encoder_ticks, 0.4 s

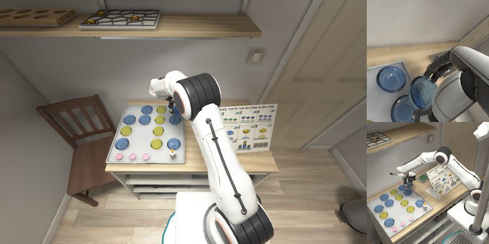R joints -27 44 83 -64 66 91, 716 184 109, 1 0 -100, 57 -82 1, 79, tips 21 14 177, 33 115 178, 9 115 178, -14 60 80, -31 59 73. Torso joints 586. Base. Head 0 50. Camera 19 158 828, 64 0 -77, 0 -100 0
1745,2547,2993,1318,2803,3085,79,21,14,177,33,115,178,9,115,178,-14,60,80,-31,59,73,586,0,0,2048,2047,2622

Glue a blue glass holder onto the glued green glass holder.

1830,2535,3005,1315,2751,3052,65,21,27,176,33,109,177,9,108,177,-14,61,80,-30,59,73,586,0,0,2048,2047,2622
